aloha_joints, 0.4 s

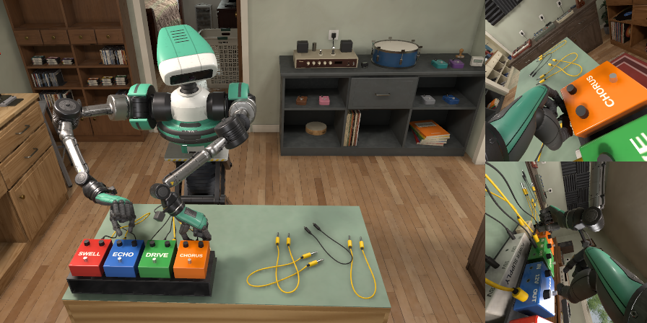R joints 118 51 -131 94 37 18 19, 633 -131 165, 72 27 -64, 3 91 42, 13, tips 15 27 124, 15 67 125, 6 43 74, -10 40 66, -21 39 60. L joints 105 -1 -119 51 87 -98 141, 608 86 79, 11 0 -99, 1 -100 0, 1, tips 16 -35 106, 19 -57 108, 7 -45 62, -10 -43 56, -22 -42 51. Torso joints 261. Base. Camera 1555 308 992, -85 -6 -53, -5 100 -3
[1.833, -0.011, -2.081, 0.896, 1.524, -1.705, 2.454, 0.01, 0.016, -0.035, 0.106, 0.019, -0.057, 0.108, 0.007, -0.045, 0.062, -0.010, -0.043, 0.056, -0.022, -0.042, 0.051, 2.065, 0.892, -2.279, 1.637, 0.650, 0.316, 0.326, 0.14, 0.015, 0.027, 0.124, 0.015, 0.067, 0.125, 0.006, 0.043, 0.074, -0.010, 0.040, 0.066, -0.021, 0.039, 0.060, 0.261, 0.000, 0.000, 0.000]

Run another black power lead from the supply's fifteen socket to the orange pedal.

[1.833, -0.009, -2.080, 0.901, 1.525, -1.707, 2.456, 0.18, 0.016, -0.025, 0.107, 0.017, -0.068, 0.108, 0.007, -0.043, 0.070, -0.010, -0.041, 0.060, -0.021, -0.040, 0.056, 2.065, 0.892, -2.279, 1.637, 0.650, 0.316, 0.325, 0.13, 0.015, 0.027, 0.124, 0.015, 0.066, 0.125, 0.006, 0.043, 0.074, -0.010, 0.040, 0.066, -0.021, 0.039, 0.060, 0.261, 0.000, 0.000, 0.000]
